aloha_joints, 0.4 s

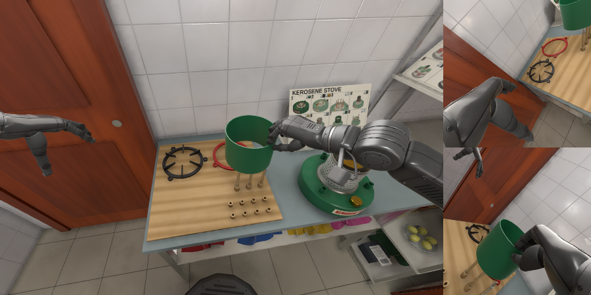R joints 56 62 -51 129 67 -42 12, 427 -108 296, 35 34 -87, 51 71 48, 0, tips 15 40 124, 20 53 125, 4 54 125, -12 61 121, -27 50 110. L joints -1 67 39 123 83 -96 7, 333 417 313, 1 0 -100, -97 26 -1, 96, tips 15 12 123, 21 -106 124, 4 -106 125, -13 -107 122, -28 -104 102. Torso joints 388. Base. Head 5 45. Camera 72 8 632, 70 6 -71, 9 -100 0
[-0.021, 1.171, 0.675, 2.148, 1.444, -1.674, 0.117, 1.00, 0.015, 0.012, 0.123, 0.021, -0.106, 0.124, 0.004, -0.106, 0.125, -0.013, -0.107, 0.122, -0.028, -0.104, 0.102, 0.983, 1.075, -0.890, 2.255, 1.172, -0.725, 0.207, 0.00, 0.015, 0.040, 0.124, 0.020, 0.053, 0.125, 0.004, 0.054, 0.125, -0.012, 0.061, 0.121, -0.027, 0.050, 0.110, 0.388, 0.000, 0.000, 0.000, 0.087, 0.787]

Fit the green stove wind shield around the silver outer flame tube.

[-0.020, 1.173, 0.675, 2.149, 1.445, -1.675, 0.118, 1.00, 0.015, 0.012, 0.123, 0.021, -0.106, 0.124, 0.004, -0.106, 0.125, -0.013, -0.107, 0.122, -0.028, -0.104, 0.102, 0.941, 1.387, -0.824, 2.238, 1.300, -0.587, 0.202, 0.00, 0.018, 0.066, 0.111, 0.020, 0.036, 0.118, 0.004, 0.046, 0.121, -0.012, 0.059, 0.120, -0.027, 0.050, 0.110, 0.387, 0.000, 0.000, 0.000, 0.087, 0.787]
